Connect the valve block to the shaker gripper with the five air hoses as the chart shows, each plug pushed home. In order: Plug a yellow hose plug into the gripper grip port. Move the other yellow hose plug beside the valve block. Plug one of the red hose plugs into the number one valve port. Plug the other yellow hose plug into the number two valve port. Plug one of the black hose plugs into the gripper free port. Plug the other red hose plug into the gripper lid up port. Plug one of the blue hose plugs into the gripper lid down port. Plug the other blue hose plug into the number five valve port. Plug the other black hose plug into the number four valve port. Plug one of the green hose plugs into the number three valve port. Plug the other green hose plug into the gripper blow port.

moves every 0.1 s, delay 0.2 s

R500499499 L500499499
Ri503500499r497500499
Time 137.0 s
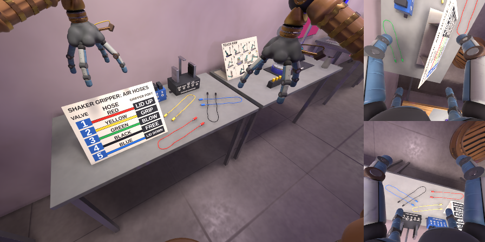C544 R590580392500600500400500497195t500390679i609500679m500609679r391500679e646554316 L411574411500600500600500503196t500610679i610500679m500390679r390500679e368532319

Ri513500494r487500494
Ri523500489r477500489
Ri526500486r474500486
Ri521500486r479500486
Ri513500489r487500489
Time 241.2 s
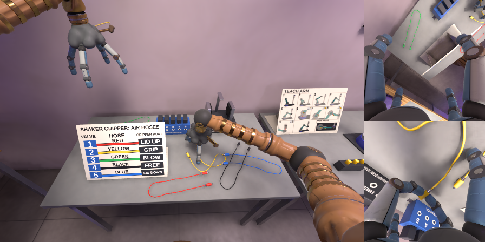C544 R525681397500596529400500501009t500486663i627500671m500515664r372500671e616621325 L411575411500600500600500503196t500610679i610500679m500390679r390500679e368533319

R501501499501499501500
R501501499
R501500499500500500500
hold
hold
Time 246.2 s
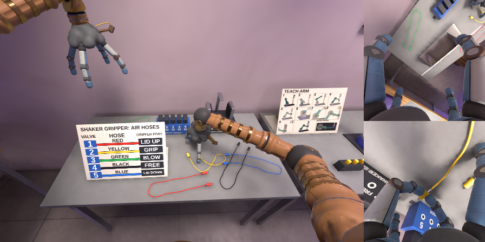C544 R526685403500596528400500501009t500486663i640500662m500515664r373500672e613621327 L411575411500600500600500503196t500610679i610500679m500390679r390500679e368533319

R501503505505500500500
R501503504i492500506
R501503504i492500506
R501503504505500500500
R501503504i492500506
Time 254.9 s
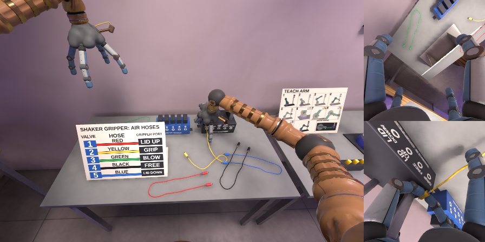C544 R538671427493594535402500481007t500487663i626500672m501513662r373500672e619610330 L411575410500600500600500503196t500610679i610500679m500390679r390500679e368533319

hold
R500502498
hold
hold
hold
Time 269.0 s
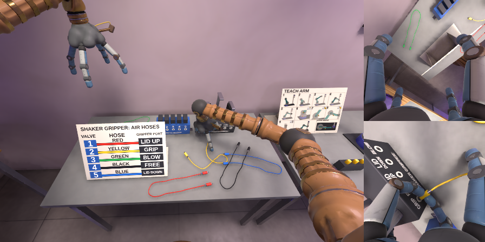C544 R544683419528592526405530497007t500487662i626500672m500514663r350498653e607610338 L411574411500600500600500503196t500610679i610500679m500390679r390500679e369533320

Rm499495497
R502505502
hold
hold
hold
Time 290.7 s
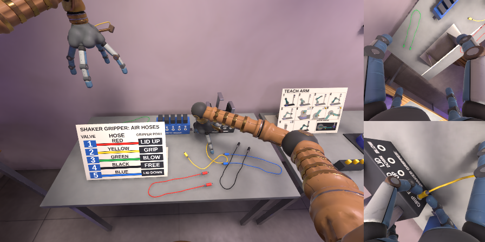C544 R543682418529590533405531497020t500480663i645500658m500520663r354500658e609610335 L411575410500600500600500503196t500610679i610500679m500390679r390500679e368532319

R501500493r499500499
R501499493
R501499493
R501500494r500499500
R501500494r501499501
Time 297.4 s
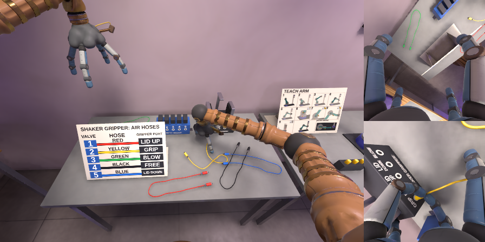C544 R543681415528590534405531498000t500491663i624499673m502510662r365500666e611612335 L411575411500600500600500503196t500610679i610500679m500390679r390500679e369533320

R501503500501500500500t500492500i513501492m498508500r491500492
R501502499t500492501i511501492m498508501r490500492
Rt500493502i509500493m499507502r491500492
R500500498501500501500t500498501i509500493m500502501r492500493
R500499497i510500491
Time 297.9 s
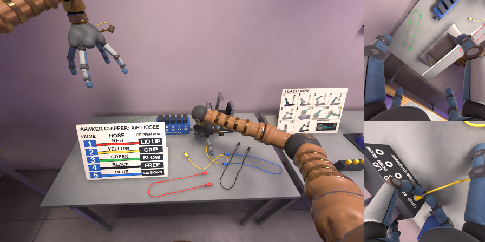C544 R543682414529589535405531498015t500483662i638500664m500517662r360500663e611612333 L411575411500600500600500503196t500610679i610500679m500390679r390500679e369533319

Rt500501500i504500496
Ri501500499r499500499
Ri501500499
hold
Rt500503500i501500499m500497500
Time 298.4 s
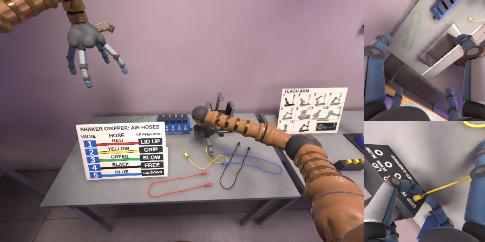C544 R543682414528589536405530499016t500482663i645500658m500518663r355500658e612613333 L411575411500600500600500503196t500610679i610500679m500390679r390500679e368532319

Rt500505500m500495500
Rt500505500m500495500
Rt500505500m500495500
Rt500505500m500495500
Rt500505500m500495500
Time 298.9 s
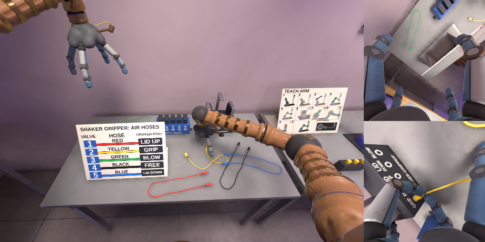C544 R543682414528589536405530499007t500487663i644500659m500513663r356500659e612613333 L411575410500600500600500503196t500610679i610500679m500390679r390500679e368532319

Rt500502498i501500499m500497498
Rt500503498i499500501m500496497r501500500
Ri498500501m500495497r502500501
Rt500503498i498500501r501500501
hold
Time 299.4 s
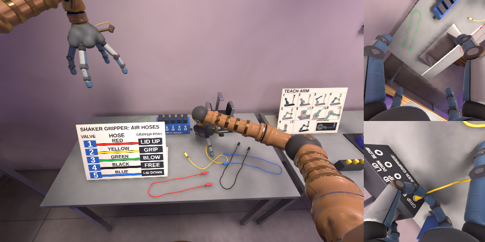C544 R543682414528589536405530499002t500490664i643500660m500511664r359500662e612613333 L411575411500600500600500503196t500610679i610500679m500390679r390500679e368532319

Ri495500504r498500498
hold
hold
Rr503500502
hold
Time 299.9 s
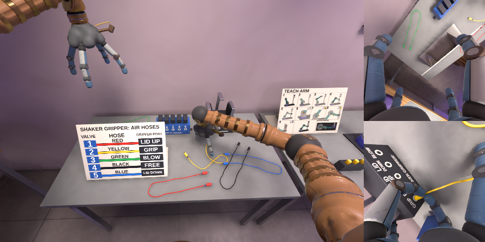C544 R543682414528589535405530498002t500490664i639500663m500511664r360500662e612613333 L411575411500600500600500503196t500610679i610500679m500390679r390500679e368533319

hold
R501500500
R501499501
hold
R501499502
hold
R500499503
hold
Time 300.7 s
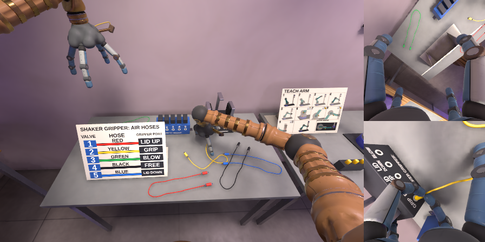C544 R543682414528589535405530498002t500490664i638500664m501511664r363501664e612613333 L411575411500600500600500503196t500610679i610500679m500390679r390500679e368533319

R501499504
hold
hold
hold
hold
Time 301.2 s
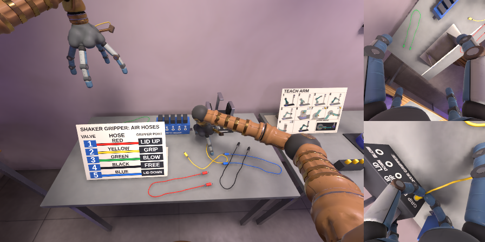C544 R543682415528589535405530498002t500490664i638500664m501511664r363501664e611613334 L411575411500600500600500503196t500610679i610500679m500390679r390500679e368533320

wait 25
R501500503
R501500504
hold
hold
hold
R501499503
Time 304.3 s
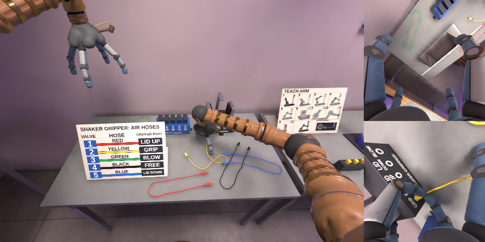C544 R543682415528589535405530498002t500490664i638500664m501511664r363501664e611612334 L411575411500600500600500503196t500610679i610500679m500390679r390500679e368533320

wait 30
R500499502
hold
R500499501
R500499500
hold
R501499499
hold
hold
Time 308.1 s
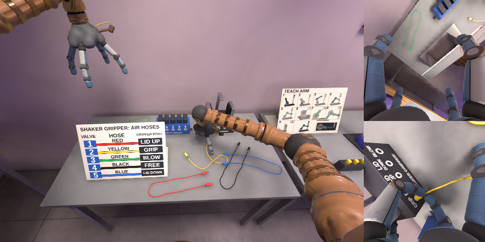C544 R543682415528589535405530498002t500490664i638500664m501511665r363501664e611612333 L411575411500600500600500503196t500610679i610500679m500390679r390500679e368533319

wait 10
R500498499r501499501
R499493498t500501498i500501500m499498497r500499500
R497487497t500494499i504500497m499505498r496499497
R495483495499499501500t500487500i507500494m499512499r492500494
R492483491497496503500t500486501i508500494m500514501r492500493e502492503
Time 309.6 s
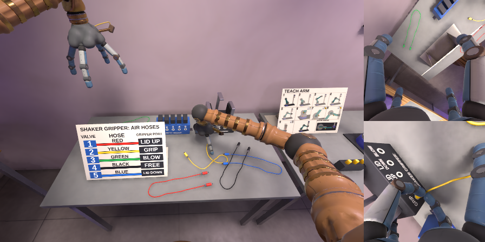C544 R543680415528589536405530498000t500490663i638500664m500510663r363500665e611612333 L411575410500600500600500503196t500610679i610500679m500390679r390500679e368533319

R490485486496494505500
R489488482495493506500
R488491479494492507500m500502500
R487493478494491507500
R486496477494492506500
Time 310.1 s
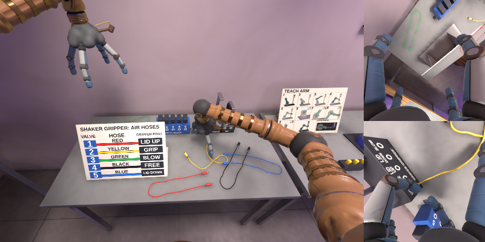C544 R537672408517593532403523487029t500475663i646500658m500524663r354500657e614609333 L411575410500600500600500503196t500610679i610500679m500390679r390500679e368532319

R485498477494493505500
R486499478494494504500
R486500478494495504500
R487501479494495504500e498503500
R487502479495495503500
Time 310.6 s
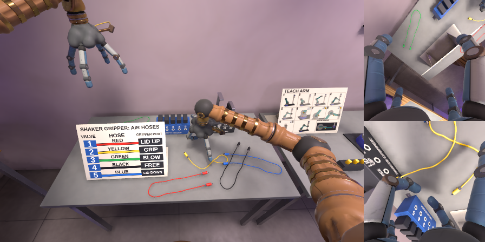C544 R528671395504597523405511472030t500475663i646500658m500525663r354500657e617612330 L411575411500600500600500503196t500610679i610500679m500390679r390500679e368532319

R487502479495495503500
R487502479494495503500
R490502483495496502500
R493502487497497502500
R496501493
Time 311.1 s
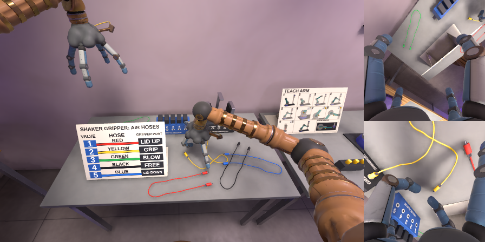C544 R520672384497599513407502462030t500475663i646500658m500525663r354500657e616615329 L411574411500600500600500503196t500610679i610500679m500390679r390500679e368532319

R499500497
hold
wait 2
Rt500490507m500510507
Rt500467516m500537518
Rt500441517m500564518
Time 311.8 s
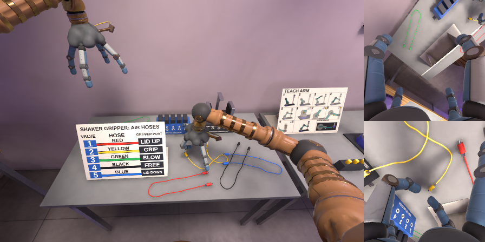C544 R519673382495599511408500461031t500475664i646500658m500525663r354500657e615616329 L411574411500600500600500503196t500610679i610500679m500390679r390500679e368532319

Rt500436508m500565508
Rt500455500m500550498
Rt500474496
Rm500511497
hold
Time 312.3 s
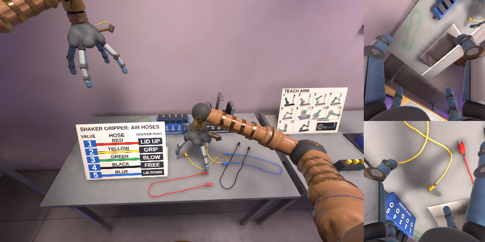C544 R519673382495599511408500461186t500398681i646500658m500604681r354500657e615616329 L411574411500600500600500503196t500610679i610500679m500390679r390500679e368532319

hold
Rt500499500
Rt500501500
R500500499t500510500m500494500
R499501499500499500500t500513500m500488500
R497503499t500511500m500488500
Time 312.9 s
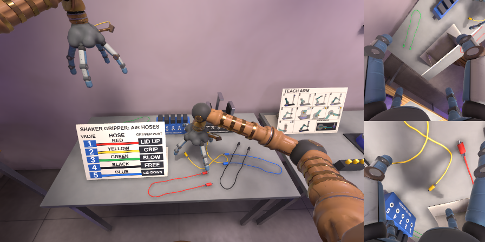C544 R519673382495599511408500461195t500391679i646500658m500610679r354500657e615616329 L411574411500600500600500503196t500610679i610500679m500390679r390500679e368532319

R496504498t500507500m500489500
R496505497t500505500m500489500
R496505497499500500500t500504500m500489500
R496505498t500505500m500489500
R496505498500499500500t500507500m500489500
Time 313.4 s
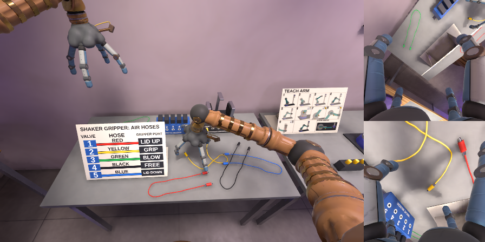C544 R517675381495599511408500460166t500407679i646500658m500592679r354500657e614617329 L411574411500600500600500503196t500610679i610500679m500390679r390500679e369532319

R496505498t500508500m500489500
R496504498t500508500m500489500
R496504499500500500500t500508500m500488500
R495505499499499500500t500508500m500488500
R495505498t500508500m500488500
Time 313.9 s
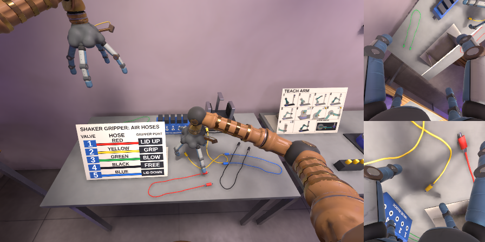C544 R514678381495599510409500459138t500417679i646500658m500575679r354500657e612619330 L411574411500600500600500503196t500610679i610500679m500390679r390500679e369532319

R496506498t500508500m500488500
R496506498t500509500m500488500
R496505498t500511500m500488500
R496505498500499500500t500512500m500487500
R496505498t500512500m500487500
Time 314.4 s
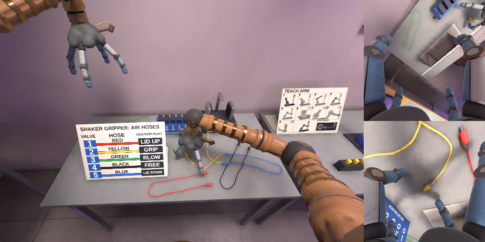C544 R511682380496599509409500458106t500431679i646500658m500557679r354500657e609620330 L411574411500600500600500503196t500610679i610500679m500390679r390500679e369532319

R496504498t500513500m500487500
R497503498500500500500t500513500m500487500
R498501498t500513500m500487500
Rt500513500m500487500
Rt500513499m500488499
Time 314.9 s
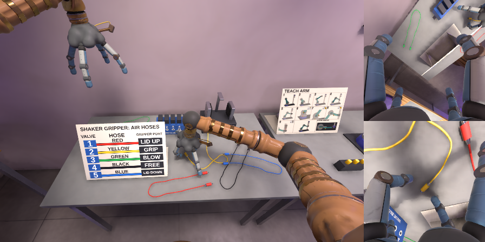C544 R509685380496600509410500457063t500453679i646500658m500535680r354500657e607621331 L411574411500600500600500503196t500610679i610500679m500390679r390500679e369532319

Rt500513500m500493499
Rt500512500m500496499
Rt500506500
Rt500500499i497500502m500496499r503500503
R501500499t500503500i501500500m500499500r500500501
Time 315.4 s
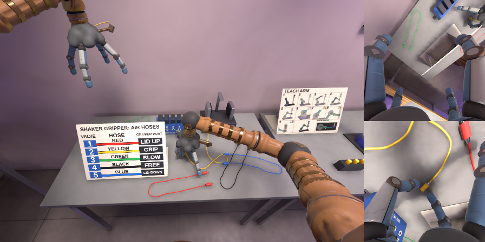C544 R508685379496600509410500457032t500472679i646500658m500523679r354500657e607621331 L411574411500600500600500503196t500610679i610500679m500390679r390500679e369532319

R501501499t500503499i500500501m500498499r501500501
R501502499i497500502r503500503
R501503499500499500500t500502500i501500500m500501500r499500499
R501504499t500501500i500500499m500499500r500501500
R501505499500499500500i502500498r501500501
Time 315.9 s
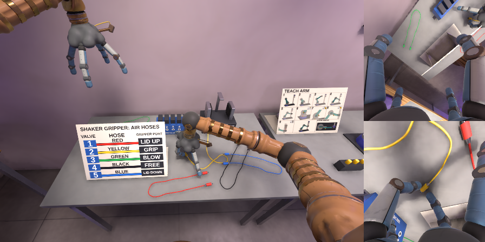C544 R508685379496600509410500457024t500476678i645500659m500520678r356500659e607622330 L411574411500600500600500503196t500610679i610500679m500390679r390500679e369532319

R501505498i499500500r501500501e498498501
R501505498r501500501
R501504499i506500494r497500497
R500504499500499500500t500501500i506500495m500499500r499500499
R500504500t500501501i509500492m500503501r496500496
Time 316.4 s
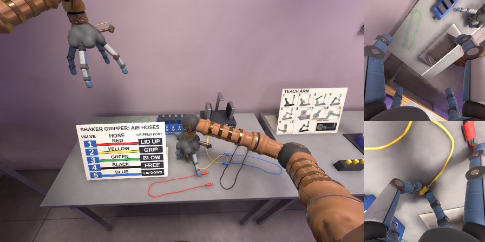C544 R509689379496600509410500456022t500478678i637500665m500519678r358500661e607622330 L411575411500600500600500503196t500610679i610500679m500390679r390500679e368533319

R501504500500500500500i509500491m500503501
R501499499
Ri505500496m500503501r495500496
Rt500498501i503500497
Ri504500496m500501501
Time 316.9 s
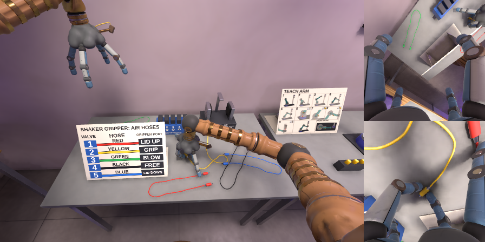C544 R509690380496600508411500455022t500479678i642500661m500521678r358500661e606622331 L411575411500600500600500503196t500610679i610500679m500390679r390500679e368533320

Ri502500498r499500499
Ri501500499
Rt500504500m500495500
hold
R501501500t500505500m500495500
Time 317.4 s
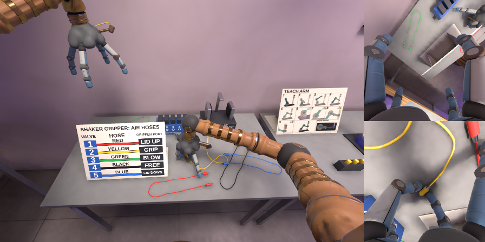C544 R509689379496600508411500455022t500479679i646500657m500521679r354500657e607622330 L411575411500600500600500503196t500610679i610500679m500390679r390500679e368533319

Rt500505500m500495500
Rt500504500m500495500
Rt500505500m500495500
R501501499t500503498i499500501m500495497r501500501
R501501499t500508494i494500505m500488492r505500504
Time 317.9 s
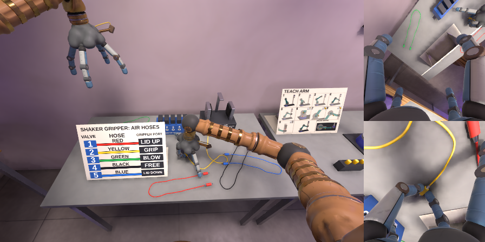C544 R508689380496600508411500455009t500486679i646500657m500515679r354500657e607622330 L411575411500600500600500503196t500610679i610500679m500390679r390500679e368533319

Rt500513491i492500506m500481487r507500506
Ri492500506m500481488r508500506
Ri492500506m500481488r508500506
R501499499i492500506r508500506
Ri492500505r508500505
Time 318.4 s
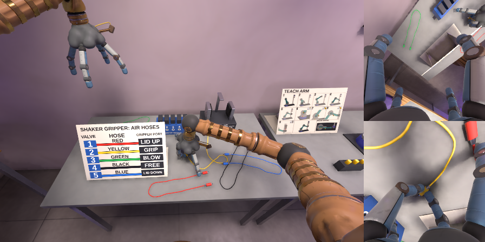C544 R508690379496600508411500455006t500487678i638500664m500513678r362500664e606622330 L411575411500600500600500503196t500610679i610500679m500390679r390500679e368533319

Ri492500505r508500505
Ri492500505r508500505
Ri492500505r508500505
Ri492500505r509500505
R501499499500500500500
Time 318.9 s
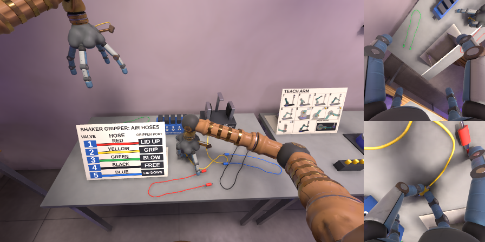C544 R509689379496600507410500455006t500487678i631500668m500513678r374500672e606622330 L411575411500600500600500503196t500610679i610500679m500390679r390500679e368533319

R501498499i492500505r504500502
R500496500502500501500i491500505r503500501
R500492500502501501500i491500504r503500501
R501488499502502501500i492500504
R500487500502503501500
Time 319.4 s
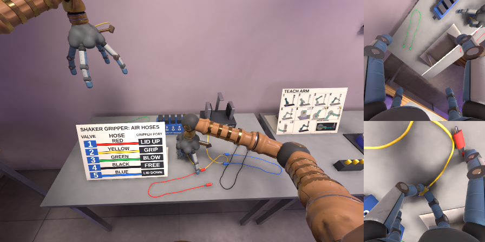C544 R509688379496600508410500456006t500487678i623500674m500513678r383500677e606622331 L411575411500600500600500503196t500610679i610500679m500390679r390500679e368533319

R499487501502504501500
R497487502502505501500
R497486504503505501500
R497489504502504501500
R498493503501503501500
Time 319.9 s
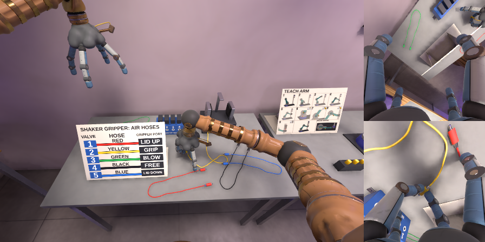C544 R507681381495599512407500462006t500487678i616500677m500513678r384500677e607621331 L411575411500600500600500503196t500610679i610500679m500390679r390500679e368533319

R499496502
hold
hold
R501493502501502500500
R501486506501503500500
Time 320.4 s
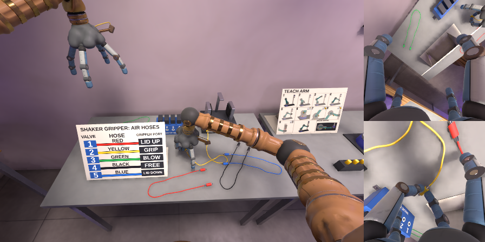C544 R507678383495599513406500466006t500487678i616500677m500513678r384500677e606620332 L411575411500600500600500503196t500610679i610500679m500390679r390500679e368533319

R501480510501504500500
R502476514501505500500
R500476516501505501500e494485511
R498479517501505501500
R495484516501505500500
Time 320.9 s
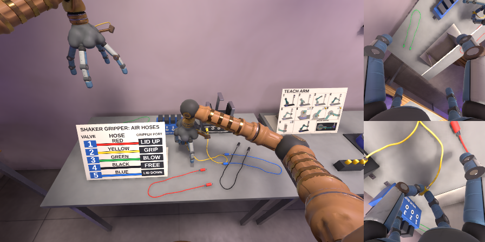C544 R507669388496599516404500473006t500487678i616500677m500513678r384500677e604616335 L411575411500600500600500503196t500610679i610500679m500390679r390500679e368533319

R494488516501506500500
R492493515501506500500
R491495516501505500500
R488497518501505500500
R485499520500505500500
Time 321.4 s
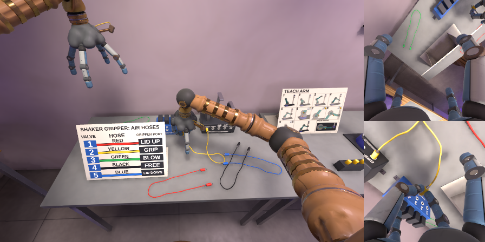C544 R503663398497599517401500483006t500487678i616500677m500513678r384500677e599611340 L411575411500600500600500503196t500610679i610500679m500390679r390500679e368533319

R482499519500505501500
R480498518500505501500
R480497516501505500500
R481498514501505500500
R481501510499505500500e473492508
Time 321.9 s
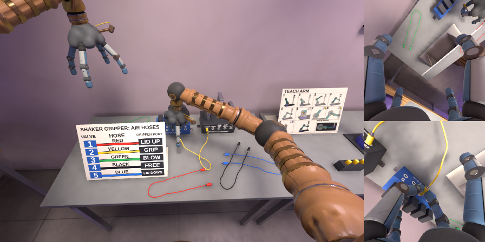C544 R493662409499599515400500493006t500487678i616500677m500513678r384500677e586607345 L411575410500600500600500503196t500610679i610500679m500390679r390500679e369533319

R480504507498504500500
R480509504498504501500
R481513502498504501500
R485514500499503500500
R490511499499502500500
